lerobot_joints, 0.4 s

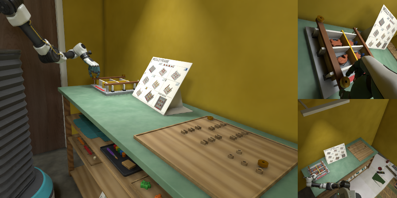R joints 36 11 60 -28 -100 94, 516 -434 873, -1 0 -100, -26 -97 0, 21, tips 14 22 124, 15 72 125, 7 44 67, -10 42 59, -22 41 53. Torso joints 395. Base. Camera -966 -872 1126, 96 1 -27, 2 -100 5
{"j1.pos": 35.7, "j2.pos": 11.0, "j3.pos": 60.1, "j4.pos": -27.9, "j5.pos": -99.8, "j6.pos": 94.3, "grip.pos": 22, "thumb_x.pos": 14.3, "thumb_y.pos": 21.6, "thumb_z.pos": 123.9, "index_x.pos": 14.9, "index_y.pos": 72.1, "index_z.pos": 125.2, "middle_x.pos": 6.9, "middle_y.pos": 43.5, "middle_z.pos": 67.2, "ring_x.pos": -9.8, "ring_y.pos": 41.7, "ring_z.pos": 59.1, "little_x.pos": -22.0, "little_y.pos": 41.4, "little_z.pos": 53.3, "t1.pos": 395.2, "forward.pos": 0.0, "left.pos": 0.0, "turn_left.pos": 0.0}

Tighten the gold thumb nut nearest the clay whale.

{"j1.pos": 20.0, "j2.pos": 17.6, "j3.pos": 84.2, "j4.pos": -13.3, "j5.pos": -81.6, "j6.pos": 54.6, "grip.pos": 21, "thumb_x.pos": 15.3, "thumb_y.pos": 22.1, "thumb_z.pos": 123.7, "index_x.pos": 15.2, "index_y.pos": 71.1, "index_z.pos": 125.2, "middle_x.pos": 6.4, "middle_y.pos": 43.4, "middle_z.pos": 73.4, "ring_x.pos": -9.8, "ring_y.pos": 40.5, "ring_z.pos": 64.2, "little_x.pos": -21.0, "little_y.pos": 38.5, "little_z.pos": 58.1, "t1.pos": 395.2, "forward.pos": 0.2, "left.pos": -0.1, "turn_left.pos": 0.0}
